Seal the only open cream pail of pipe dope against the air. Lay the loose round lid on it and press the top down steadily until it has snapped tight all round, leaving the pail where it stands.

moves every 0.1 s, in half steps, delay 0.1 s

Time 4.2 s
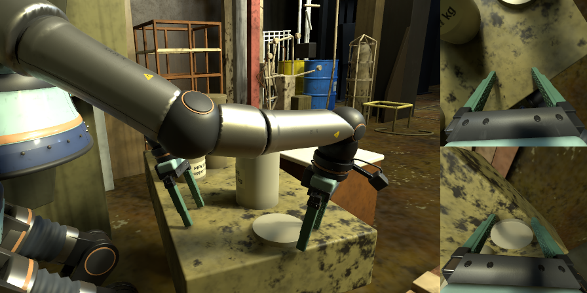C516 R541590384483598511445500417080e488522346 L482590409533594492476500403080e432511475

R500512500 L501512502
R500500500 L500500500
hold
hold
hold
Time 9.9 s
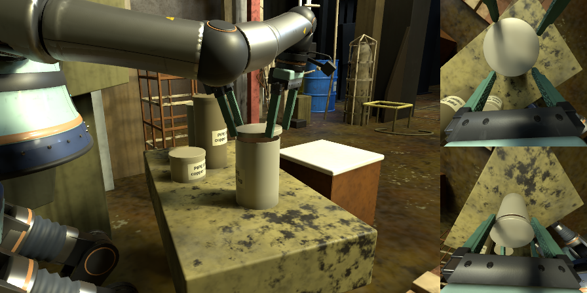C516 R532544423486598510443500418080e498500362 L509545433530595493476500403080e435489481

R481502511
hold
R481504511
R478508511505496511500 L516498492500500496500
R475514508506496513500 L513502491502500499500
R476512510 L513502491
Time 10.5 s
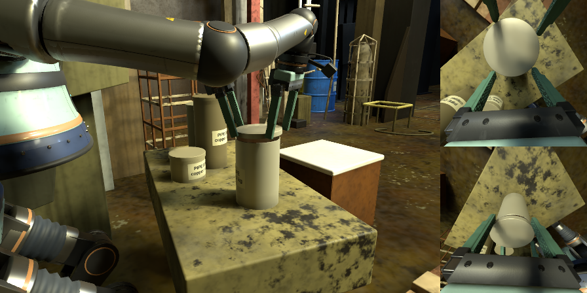C516 R532546423484598512443501418080e498501361 L509546433527596494476501403080e436489479

R478510511504494509500 L516502492
R479510512 L517502494
R478510511 L517500494
R479510512 L517500494
R479510512 L517500494
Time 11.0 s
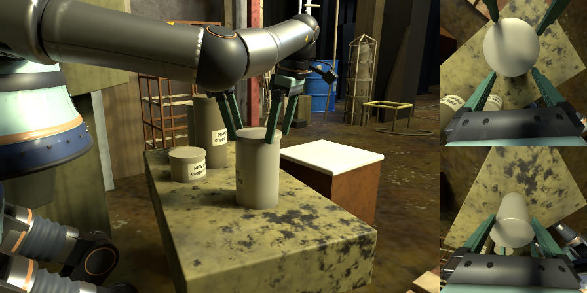C516 R531548423483598512443501418080e497502361 L509548433527596495476501403080e436490479

hold
hold
hold
R483506511 L517498494
R487508509 L513502496
R494508505 L504500500
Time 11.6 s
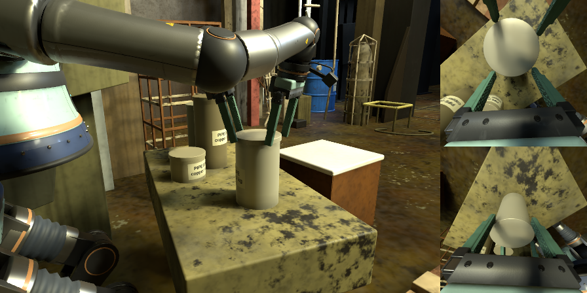C516 R532549423482598512443500418080e497502361 L509549433528596495477501403080e436491479

R500502500 L495496504
R507496496 L487494506
R509488496 L478494509
R504478498 L464490513
R495470503500500500460 L454486520498500501500
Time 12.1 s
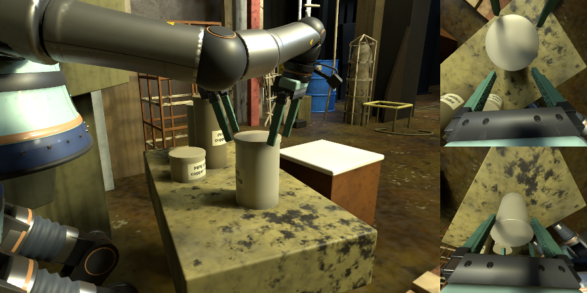C516 R532547422480597513445500416080e498501362 L504548435531595493476501403080e433490487

R482468509495500494460 L446476531
R472474516489500487460 L442470537498500501500
R465486524488500484460 L442470542
R464500527488500484460 L445474542
R469512524488500486460 L452474543
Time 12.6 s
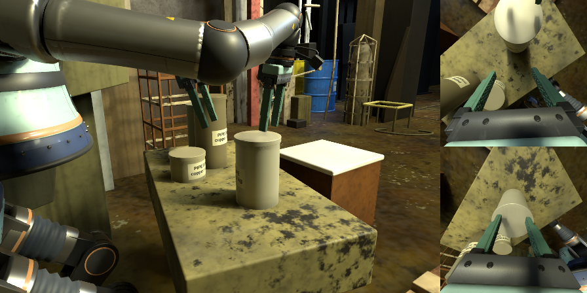C516 R525542427491599505445499417044e498500364 L489540445531595492477500403080e424487503

R477518518492500488460 L461478539
R487520511495500494465 L472484529499500503500
R495520504 L482490518
R500518500500500500500 L491496509
R500516500
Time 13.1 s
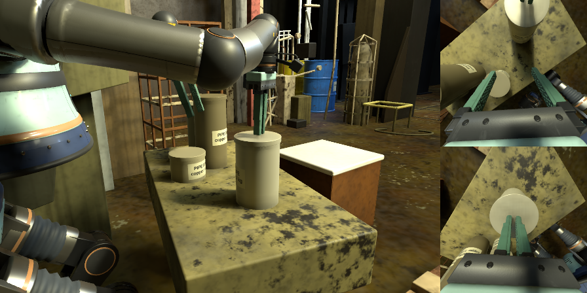C516 R522547430497600500445498417000e497502365 L482536452530595492477499403080e417485510

hold
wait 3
R500512500
R500518500
R500522500
R499528498
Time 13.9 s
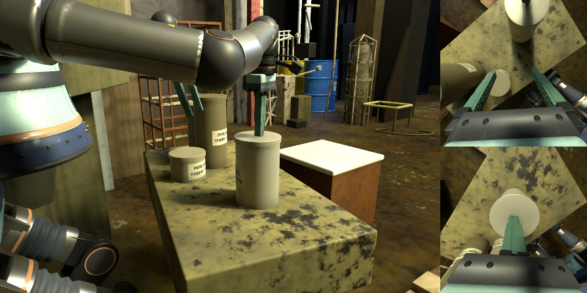C516 R522548430497600501445499417000e497503365 L482536452530595492477499403080e417485510

R499532498
R499536498
R499538498
hold
R499540498
hold
hold
R499542498
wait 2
R500516500499500503500
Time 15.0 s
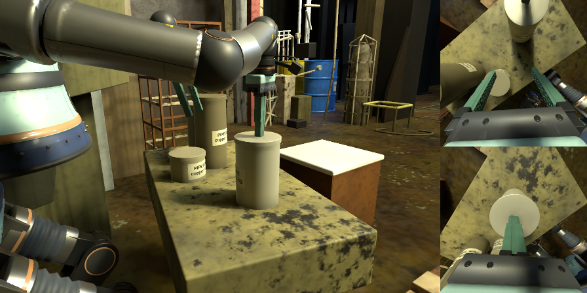C516 R522548430498600501445500417000e497503365 L482536452530595492477499403080e417485510

R500522500499500503514
R499506498499500503512
R497484495499500503540
R499454489501500502540e507466483
R495428476502500499540e513444471
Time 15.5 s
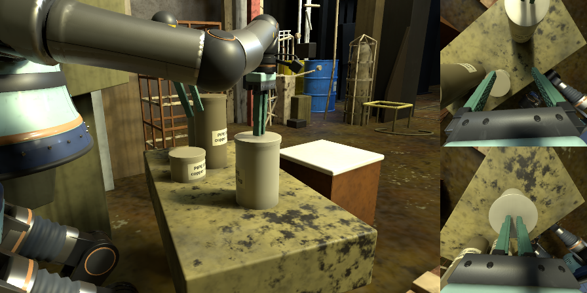C516 R522541428497600500445499417025e498500364 L482536452530595492477499403080e417485510

R495430458502500499540e511442454
R496446442500500500540e506448439
R497458430498500501540e501454433
R494470429499500503532e494466429
R495482440e491488440
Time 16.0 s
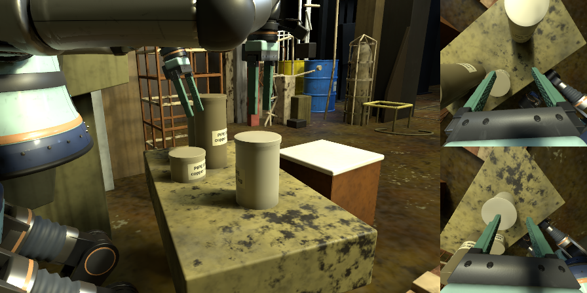C516 R520529413497600500444499417066e498486348 L482536452530595492477499403080e417485510

R495492453e491498455
R495496467e493498468
R497500479e495500480
R500500491e497500490
Re499502498 L500500500
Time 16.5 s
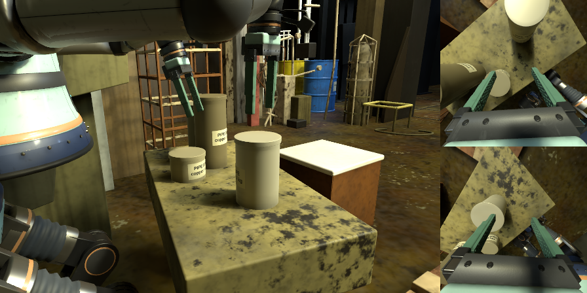C516 R519528405497600501445499417080e497486340 L482536452530595492477499403080e417485510

hold
hold
hold
hold
hold
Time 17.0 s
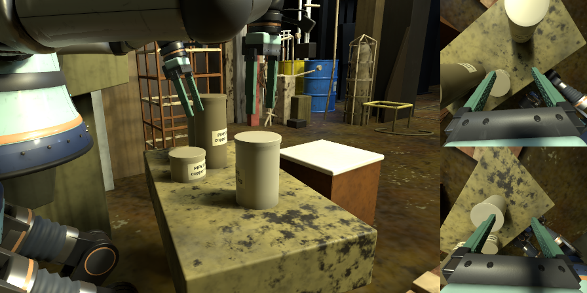C516 R519528405496600500445498417080e497486340 L482536452530595492477499403080e417485510

hold
hold
hold
hold
hold
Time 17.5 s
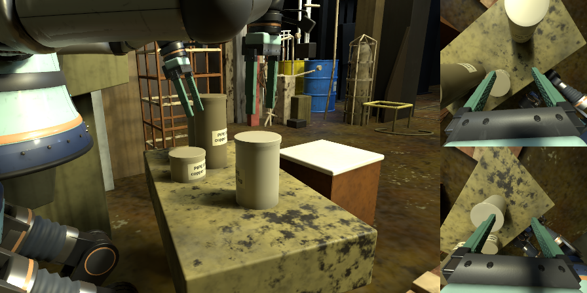C516 R519528405496600500445498417080e497486340 L482536452530595492477499403080e417485510

done
